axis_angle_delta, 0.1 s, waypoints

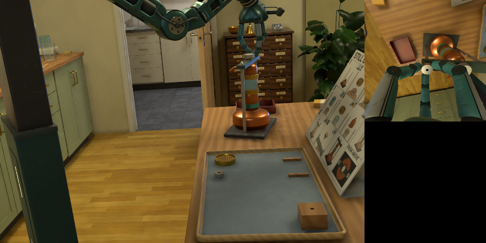R 651 -50 263, 0 0 -100, -99 -16 0, 23, tips 0 -18 152, 22 12 153, -15 9 153. Base. Camera -284 -1184 484, 46 83 -30, 86 -50 -9

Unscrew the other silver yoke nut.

position: 0.0 -0.1 0.0; rotation: 0.00 0.00 1.00 11.5; gripper: 0.6; thumb: 0.0 1.0 -0.4; index: -1.3 -0.8 -0.6; middle: 1.1 -0.7 -0.7
base: 0.0 0.0 0.0
